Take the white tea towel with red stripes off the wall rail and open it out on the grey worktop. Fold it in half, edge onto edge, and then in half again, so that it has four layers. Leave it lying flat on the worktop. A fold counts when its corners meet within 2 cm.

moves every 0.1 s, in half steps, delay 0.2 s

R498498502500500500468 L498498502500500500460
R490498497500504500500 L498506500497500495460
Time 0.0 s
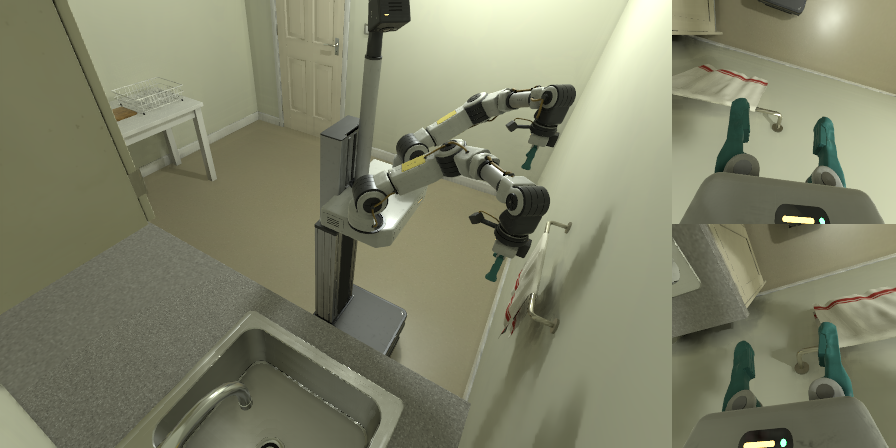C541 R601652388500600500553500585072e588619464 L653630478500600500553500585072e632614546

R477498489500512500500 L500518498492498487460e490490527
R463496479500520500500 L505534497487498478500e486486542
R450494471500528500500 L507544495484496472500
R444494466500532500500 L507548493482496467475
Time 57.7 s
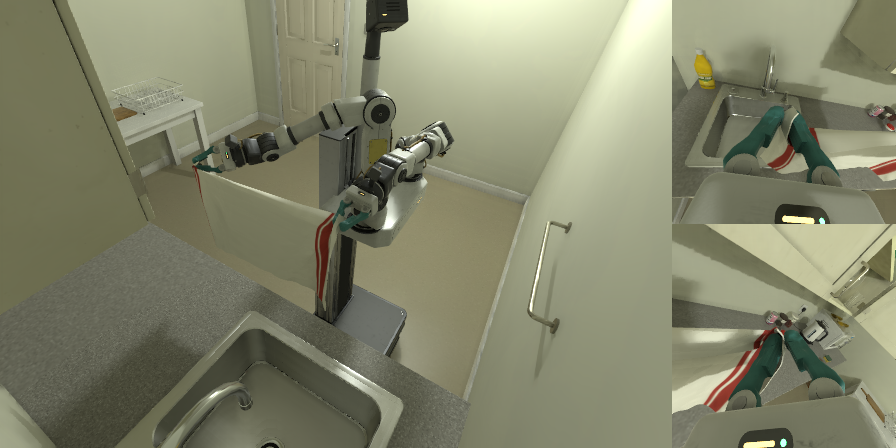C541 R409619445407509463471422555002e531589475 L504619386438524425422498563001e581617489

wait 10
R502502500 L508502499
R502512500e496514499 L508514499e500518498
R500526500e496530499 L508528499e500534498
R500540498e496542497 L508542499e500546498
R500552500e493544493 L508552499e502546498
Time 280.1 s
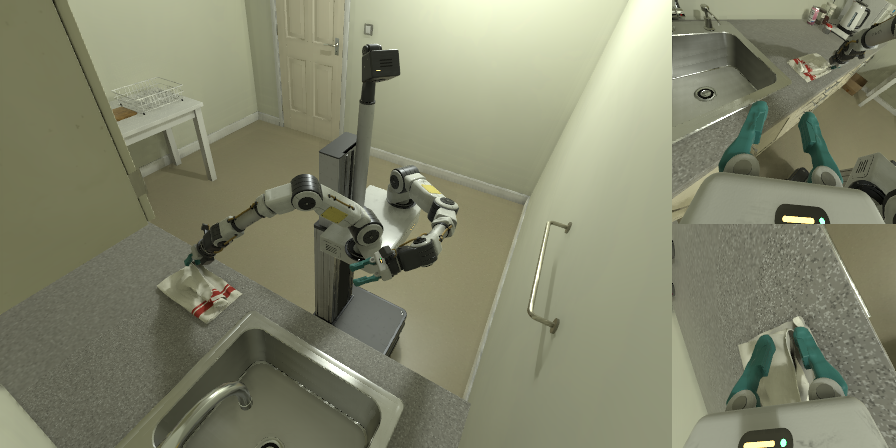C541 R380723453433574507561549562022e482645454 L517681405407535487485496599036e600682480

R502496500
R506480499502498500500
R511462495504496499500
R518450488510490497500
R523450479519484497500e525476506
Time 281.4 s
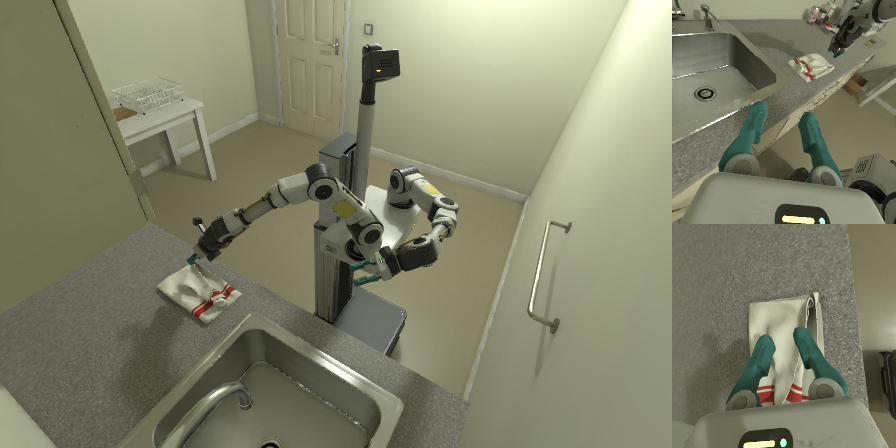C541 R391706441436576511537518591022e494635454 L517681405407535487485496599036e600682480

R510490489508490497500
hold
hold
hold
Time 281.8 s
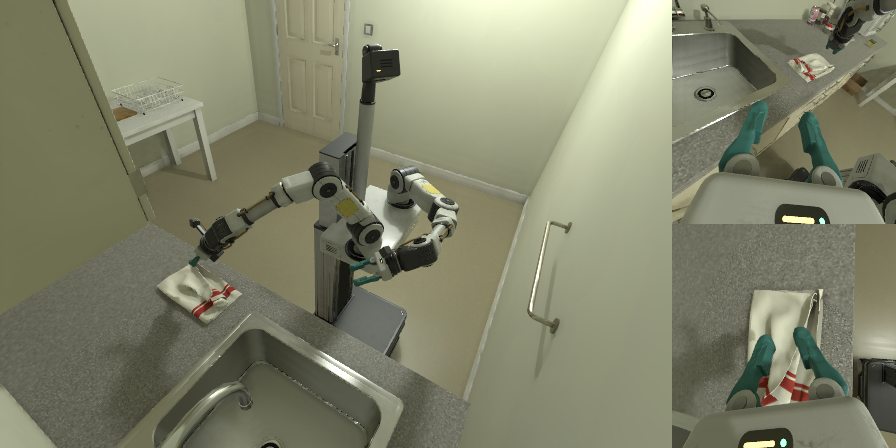C541 R393704438437577511530511595022e496634454 L517681405407535487485496599036e600682480

R511500481501504494492
R522506457500506488500
R532510432498508484500
R535514420499510482500
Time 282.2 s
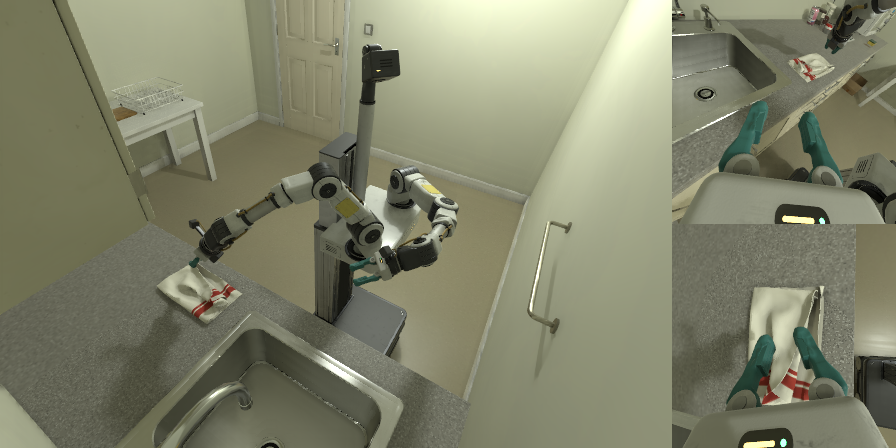C541 R395704434440579513532509594016e495635452 L517681405407535487485496599036e600682480

R540514413499512478500
R540514413499512478500
R543514411499512478500
R540514417499510478500
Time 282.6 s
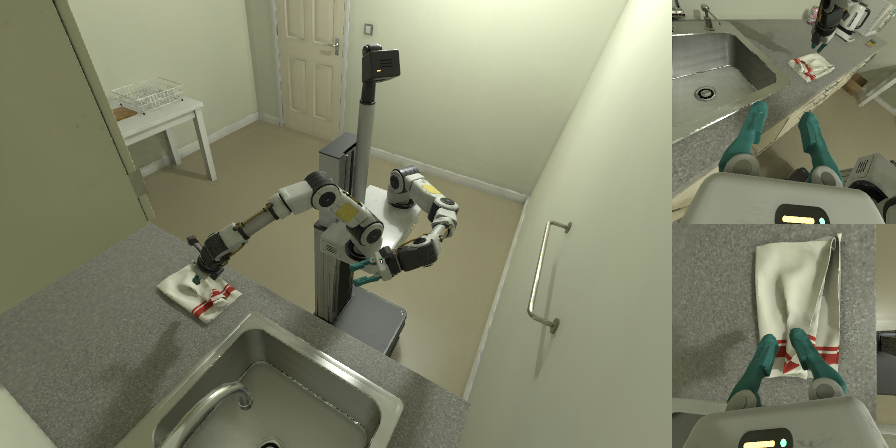C541 R402707416453587516541505591014e493639445 L517681405407535487485496599036e600682480

R534512430499508482500
R523508449498506486500
R514504474
hold
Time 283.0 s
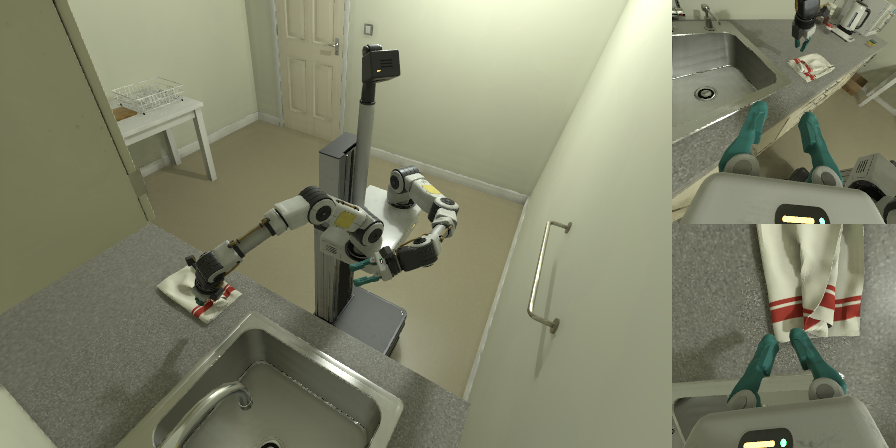C541 R409710402466592518547500589014e489646438 L517681405407535487485496599036e600682480

hold
hold
hold
hold
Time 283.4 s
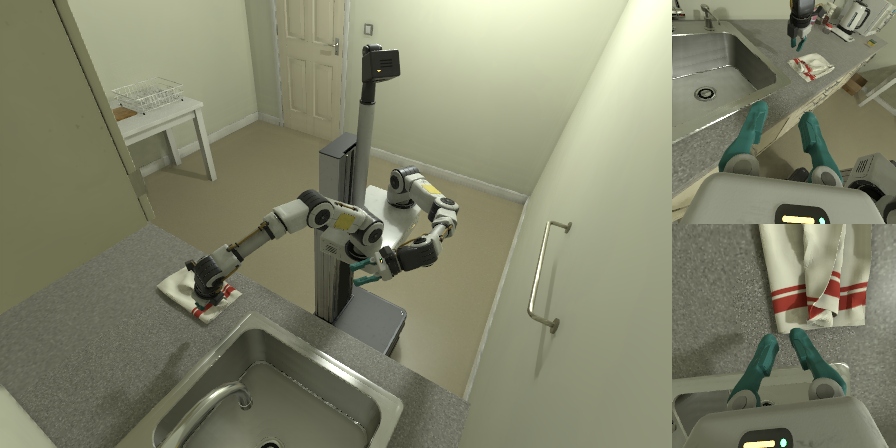C541 R409710401467593518547500588014e489647438 L517681405407535487485496599036e600682480

hold
R500498502
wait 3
R493508507505502497500
R482518512511504491500e463548491
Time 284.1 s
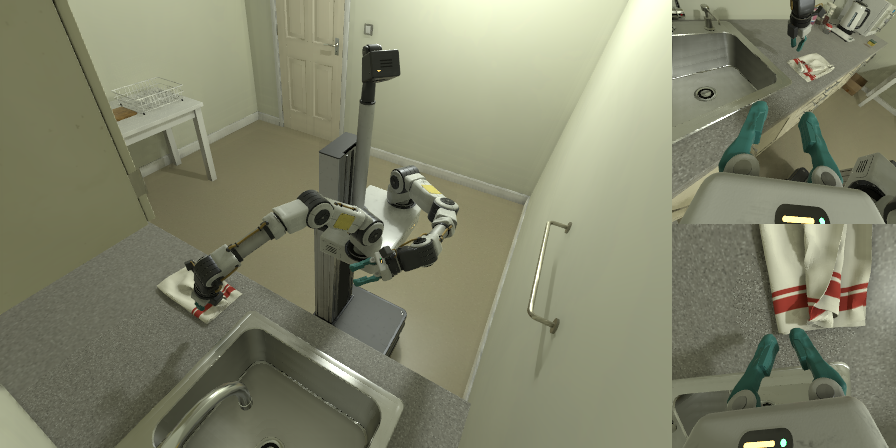C541 R409710401467593518547500588014e489647437 L517681405407535487485496599036e600682480

R470530514518504486500
R468536516518504484500
R475546517516504488500
R488548516511504491500
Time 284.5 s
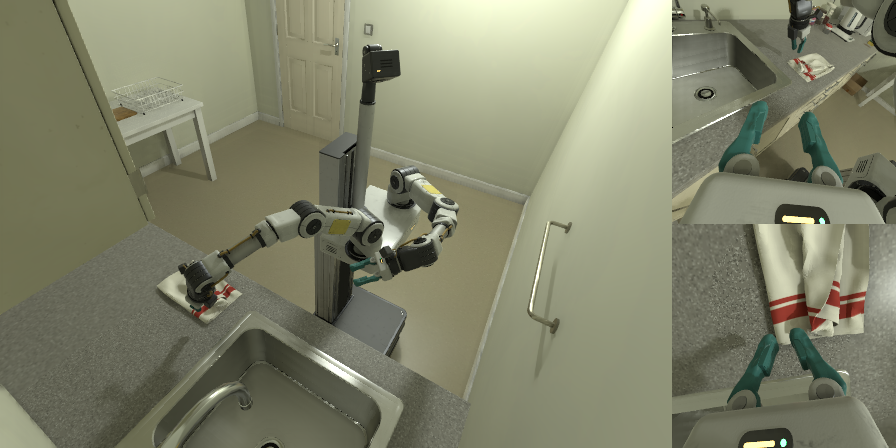C541 R404716403476593528548487586014e481660434 L517681405407535487485496599036e600682480

R496542514
R501532508
R505526507
R507524507
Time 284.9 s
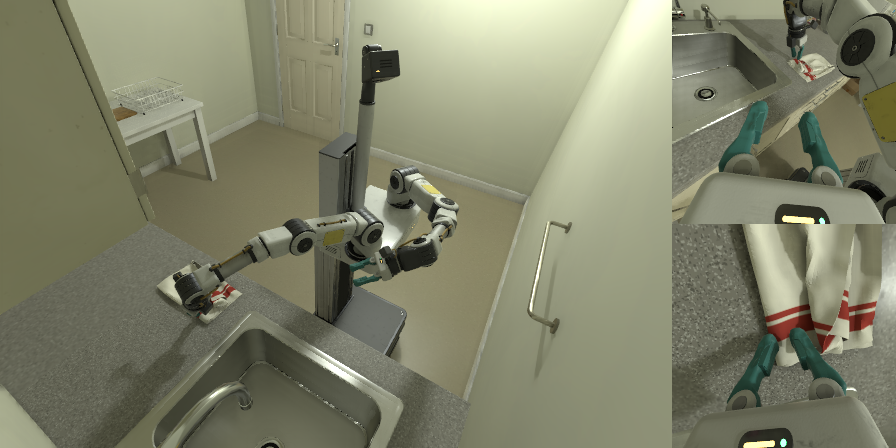C541 R402725405480592533549480585014e477670433 L517681405407535487485496599036e600682480

R505516505
hold
hold
hold
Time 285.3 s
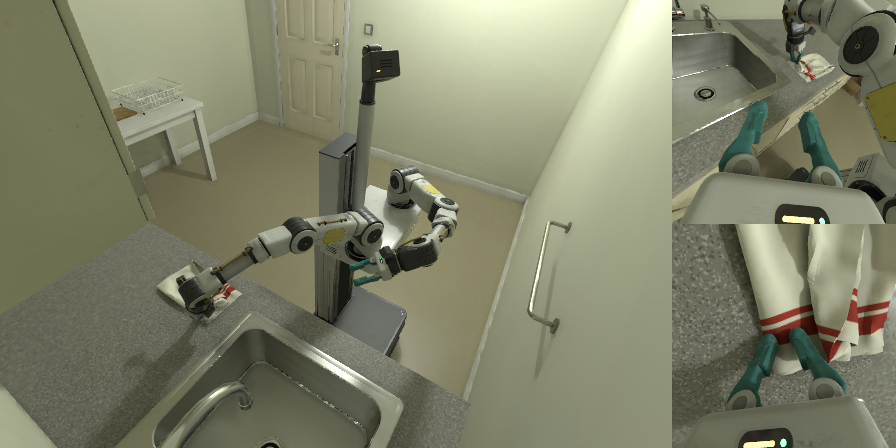C541 R402728406480592533549480585014e477669433 L517681405407535487485496599036e600682480

hold
R507498511498500502540e498482514
R511498520495500503540
R515498524491500505540
R515498524489500505540
R515498524491500505540
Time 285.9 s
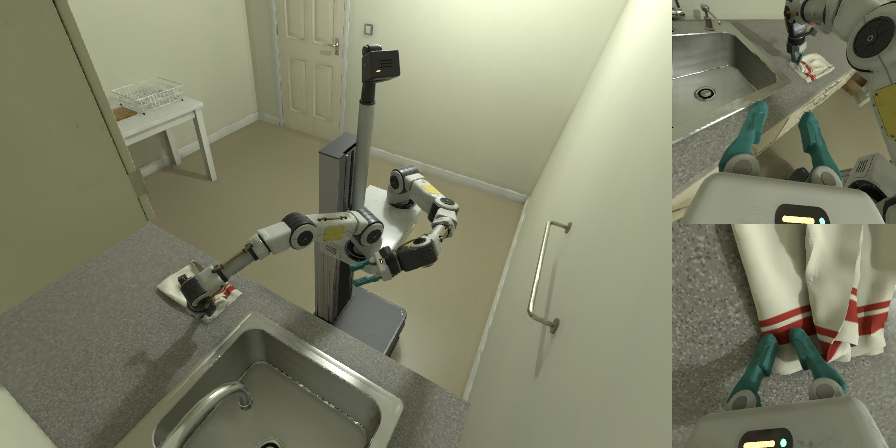C541 R403728408478592531550483585014e478661437 L517681405407535487485496599036e600682480

R513500520494500503540
R508502513496500501522
hold
hold
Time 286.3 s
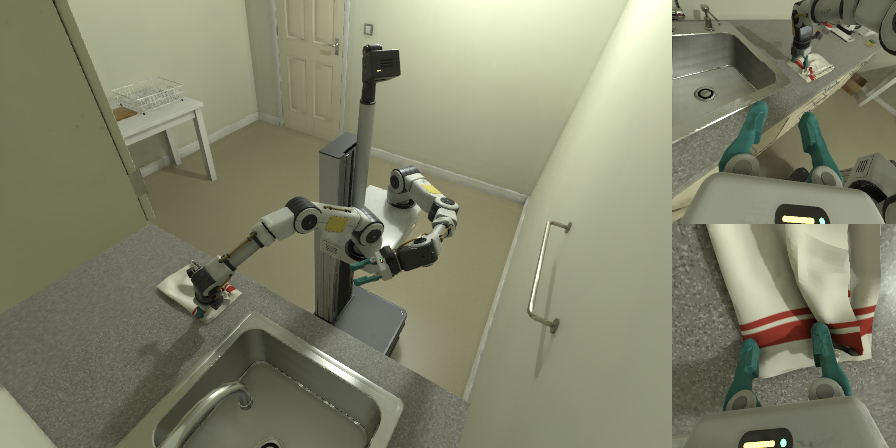C541 R406728412475593526550490586069e481654441 L517681405407535487485496599036e600682480

hold
hold
R502500500
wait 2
R502490502498500502500
R504482503493500505500
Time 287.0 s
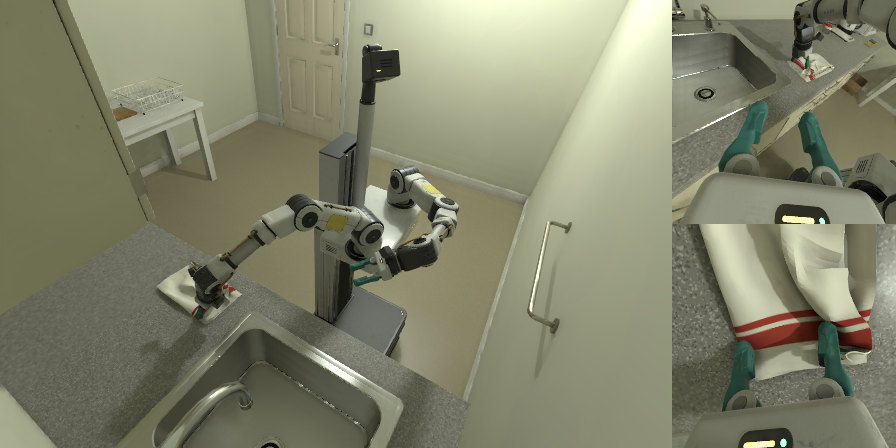C541 R406728412475594525550490586072e481654441 L517681405407535487485496599036e600682480

R502484502
hold
R502498500
hold
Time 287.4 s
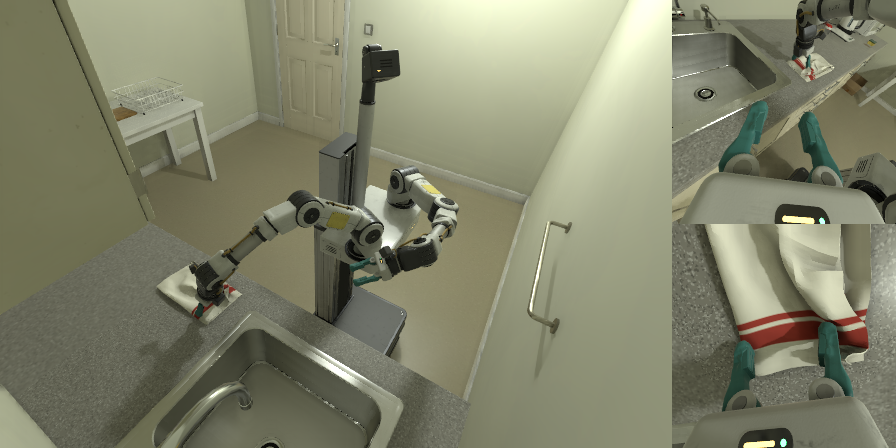C541 R406726412473594522550494586072e482651443 L517681405407535487485496599036e600682480

hold
R507496511500500498460
R511496520502500498460
R513496524506500497460
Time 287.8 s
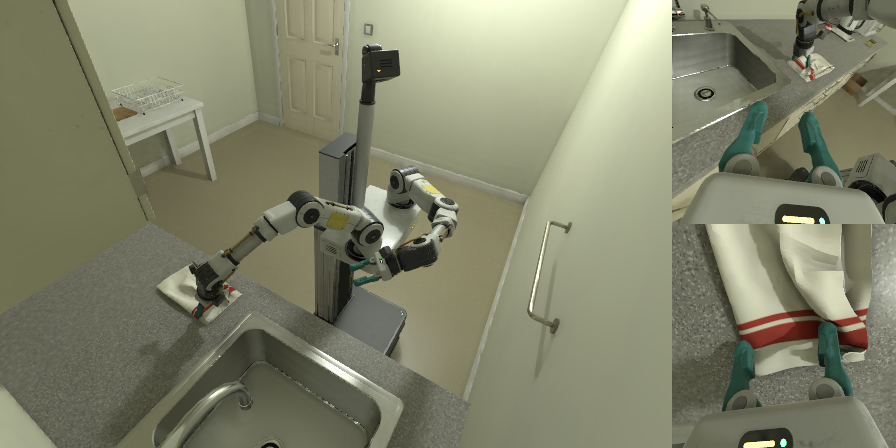C541 R406726413473594522550494586072e482651443 L517681405407535487485496599036e600682480

R513498522511500493500
R511500520513500492500
R510504516513500492460
R507510511511500495480
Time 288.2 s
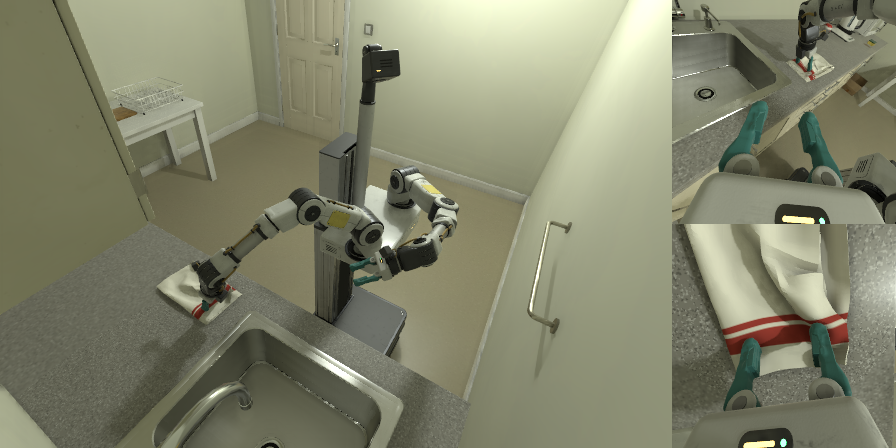C541 R409726417477593528550486586033e483650443 L517681405407535487485496599036e600682480

R505514505506500497500
R504510503
hold
hold
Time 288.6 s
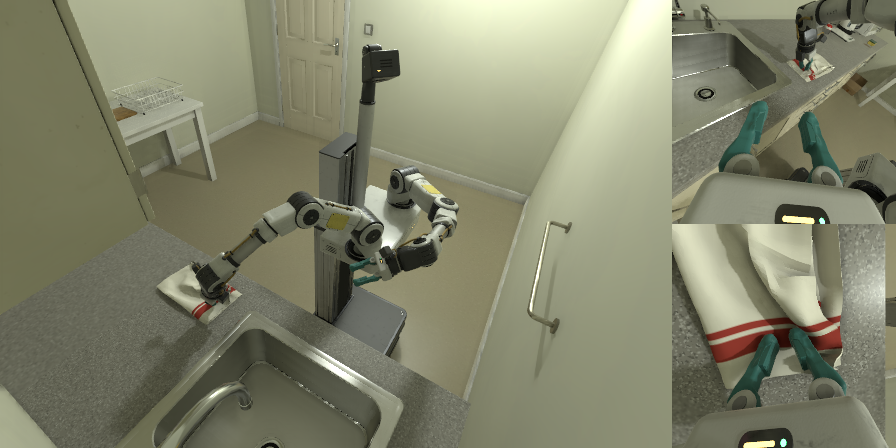C541 R409728418479592533549481585013e482652442 L517681405407535487485496599036e600682480

hold
R501486494
R499472490500502500500
R501466492495514503500
R505472497491526507500
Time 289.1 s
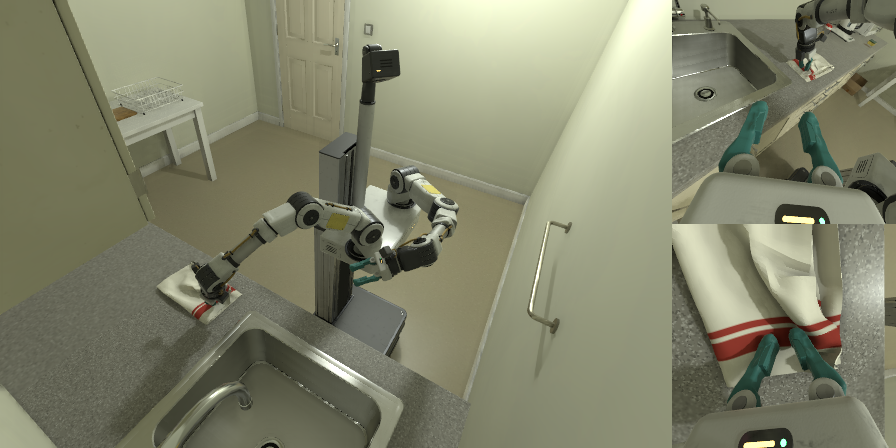C541 R409726417480592533549481585013e482652442 L517681405407535487485496599036e600682480

R506476501489534509500
R506478501489536509500
R506478501489536509500
R506480501489534509500
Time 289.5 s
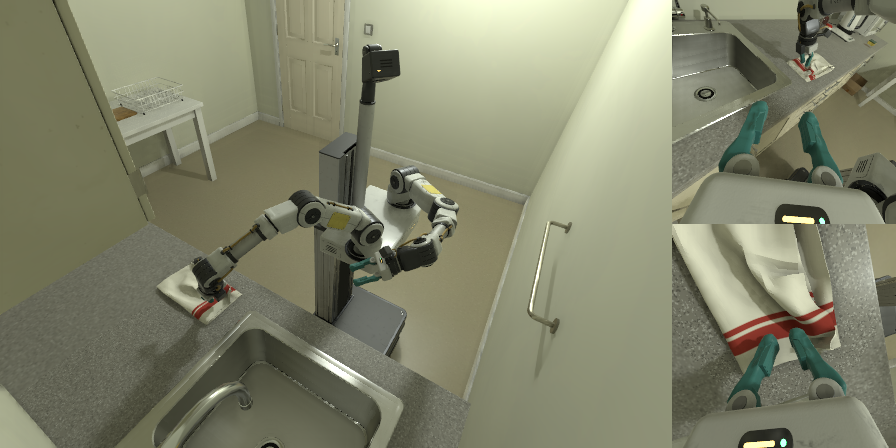C541 R410721416481593531567489573013e483650442 L517681405407535487485496599036e600682480

R506480503489534509500
R506478503489534509500
R506478501487534508500
R508480501487534506500
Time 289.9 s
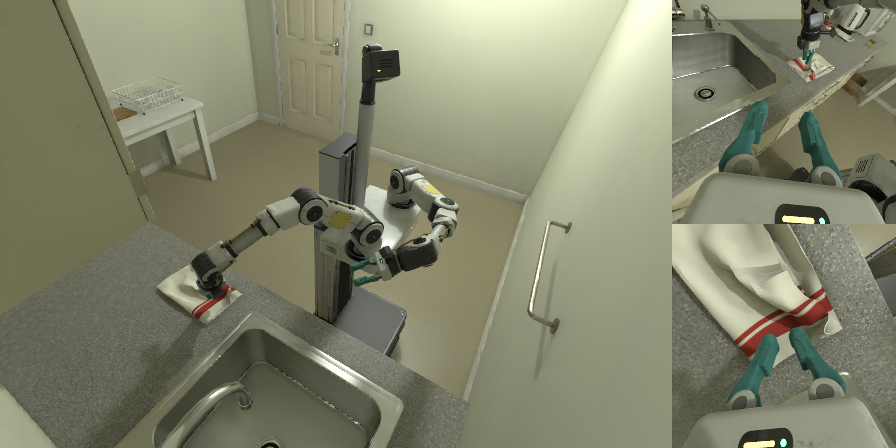C541 R411717416483595528583499555013e485648443 L517681405407535487485496599036e600682480

R508480503489534507500
R510482503489536509500
R516490504489534509500
R519496507489534509500
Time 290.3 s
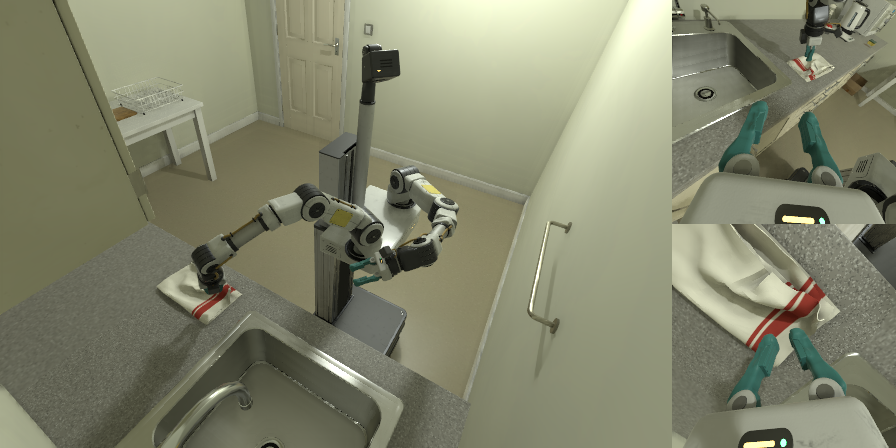C541 R412713416484596524594508533013e487645444 L517681405407535487485496599036e600682480

R519498509489534509500
R521496509489536509500
R521496509489536509500
R521498509489534509500
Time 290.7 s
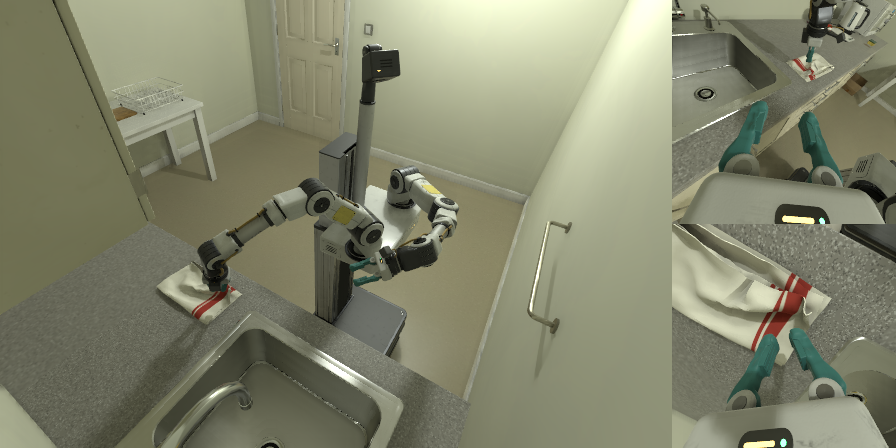C541 R416713418483596520598516508013e491641445 L517681405407535487485496599036e600682480

R519498509489534507500
R519496509487534506500
R519496509487534508500
R521498511489534509500
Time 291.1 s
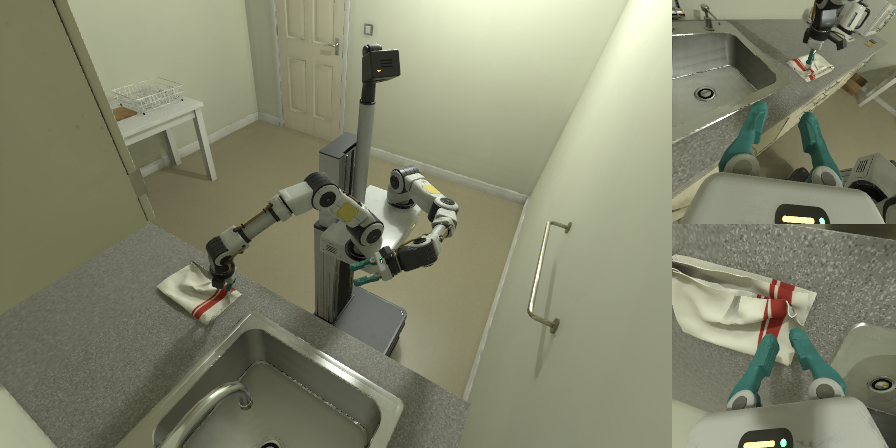C541 R419713419482597516596521482013e494637448 L517681405407535487485496599036e600682480

R521498509489534509500
R519498509489532507500
R513496506493522505500
hold
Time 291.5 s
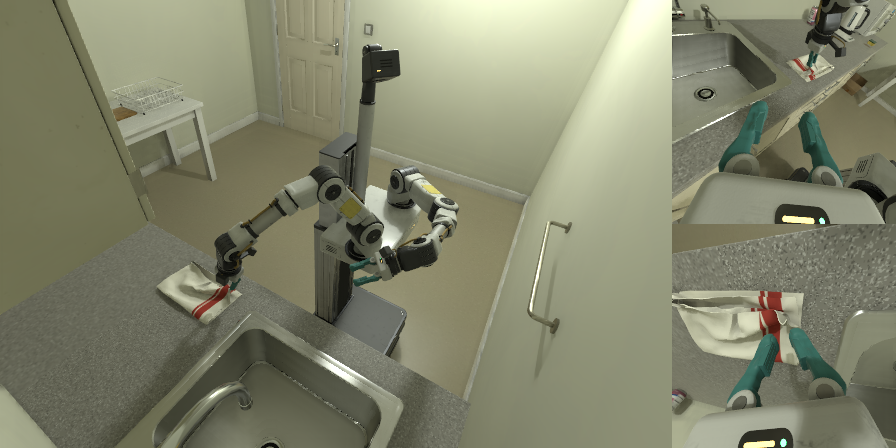C541 R423713421479597513588524458013e498634450 L517681405407535487485496599036e600682480

hold
hold
R495516503500498498515
R491532505
